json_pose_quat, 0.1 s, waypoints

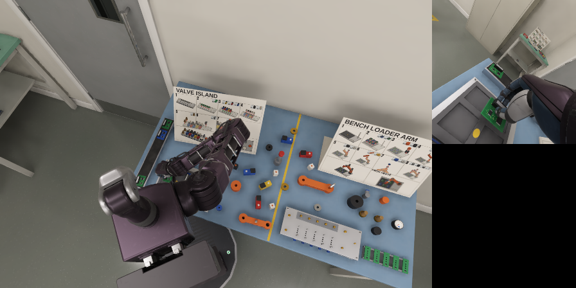R 316 -38 890, 1 0 -100, 64 77 0, 8, tips 12 28 104, 20 49 105, 5 48 105, -8 35 47, -18 35 43. Base. Camera -136 -143 2076, 39 -13 -91, -39 -92 -3
{"arm": {"position": [0.316, -0.038, 0.890], "rotation": [0.003, 0.342, 0.940, 0.001], "gripper": 0.008, "thumb": [0.012, 0.028, 0.104], "index": [0.020, 0.049, 0.105], "middle": [0.005, 0.048, 0.105], "ring": [-0.008, 0.035, 0.047], "little": [-0.018, 0.035, 0.043]}, "base": [0.000, 0.000, 0.000]}

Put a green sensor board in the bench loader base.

{"arm": {"position": [0.265, -0.038, 0.868], "rotation": [0.000, 0.335, 0.942, 0.000], "gripper": 0.000, "thumb": [0.012, 0.038, 0.101], "index": [0.018, 0.045, 0.103], "middle": [0.005, 0.043, 0.103], "ring": [-0.009, 0.036, 0.047], "little": [-0.018, 0.034, 0.043]}, "base": [0.000, 0.000, 0.001]}
